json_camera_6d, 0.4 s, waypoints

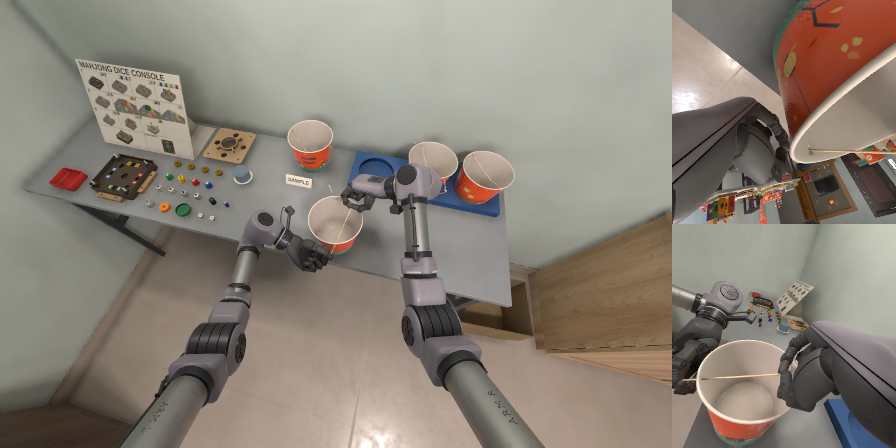R 41 -49 743, -40 54 74, -77 -64 5, 0, tips 14 42 108, 21 48 109, 5 45 62, -12 43 56, -28 40 51. L -7 97 729, 93 20 -30, -12 -60 -79, 0, tips 14 -42 108, 21 -48 109, 5 -45 63, -12 -43 56, -28 -40 51. Base. Head 0 62. Camera 1596, 0 -47 -88
{"right": {"position": [0.041, -0.049, 0.743], "rotation": [-0.503, 0.547, -0.669, -0.767, -0.640, 0.054], "gripper": 0.000, "thumb": [0.014, 0.042, 0.108], "index": [0.021, 0.048, 0.109], "middle": [0.005, 0.045, 0.062], "ring": [-0.012, 0.043, 0.056], "little": [-0.028, 0.040, 0.051]}, "left": {"position": [-0.007, 0.097, 0.729], "rotation": [0.338, -0.772, 0.539, -0.120, -0.603, -0.789], "gripper": 0.000, "thumb": [0.014, -0.042, 0.108], "index": [0.021, -0.048, 0.109], "middle": [0.005, -0.045, 0.063], "ring": [-0.012, -0.043, 0.056], "little": [-0.028, -0.040, 0.051]}, "base": [0.000, 0.000, 0.000], "head": [0.001, 1.083]}

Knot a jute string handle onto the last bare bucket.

{"right": {"position": [0.041, -0.050, 0.743], "rotation": [-0.503, 0.547, -0.670, -0.767, -0.639, 0.054], "gripper": 0.000, "thumb": [0.016, 0.050, 0.104], "index": [0.020, 0.041, 0.104], "middle": [0.005, 0.045, 0.063], "ring": [-0.012, 0.043, 0.056], "little": [-0.027, 0.040, 0.051]}, "left": {"position": [-0.008, 0.100, 0.729], "rotation": [0.337, -0.772, 0.539, -0.120, -0.603, -0.789], "gripper": 0.000, "thumb": [0.017, -0.050, 0.104], "index": [0.020, -0.040, 0.104], "middle": [0.005, -0.045, 0.063], "ring": [-0.012, -0.043, 0.056], "little": [-0.027, -0.040, 0.051]}, "base": [0.000, 0.000, 0.000], "head": [0.002, 1.083]}
